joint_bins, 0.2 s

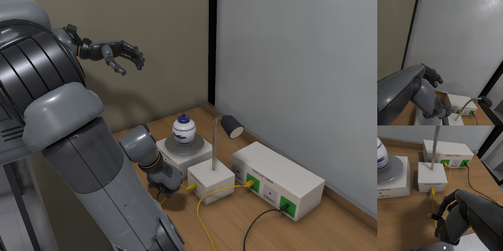R joints 15 30 -75 110 0 -80 123, 360 17 88, -12 41 -90, 78 -53 -34, 0, tips 16 34 108, 25 54 110, 6 45 64, -14 43 57. L joints -55 70 10 137 5 6 112, 410 253 382, 30 -82 -49, -95 -26 -14, 57, tips 17 -10 124, 27 -83 125, 6 -84 125, -16 -84 121. Torso joints 825. Base. Camera 13 -675 766, 46 72 -52, 83 -55 -2

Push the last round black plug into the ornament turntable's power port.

123 118 140 125 139 125 139 0 128 128 128 128 128 128 128 128 128 128 128 128 128 128 128 128 128 128 128 152 128 128 128 128 128 128 128 128 128 128 128 128 128 128 128 128
